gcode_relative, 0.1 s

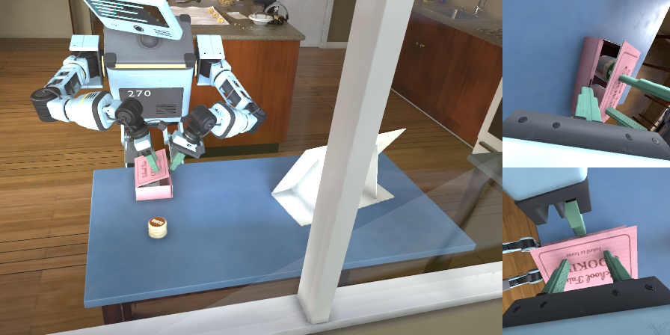R 554 -13 91, 0 34 -94, 100 1 0, 64. L 553 50 72, 1 -50 -87, 1 -87 50, 0. Base. Camera 1836 -43 882, -81 24 -53, 23 97 8

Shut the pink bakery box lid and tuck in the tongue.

T2 G91 G1 X0.0 Y0.0 Z0.0 A0.0 B0.0 C0.0 S1.6
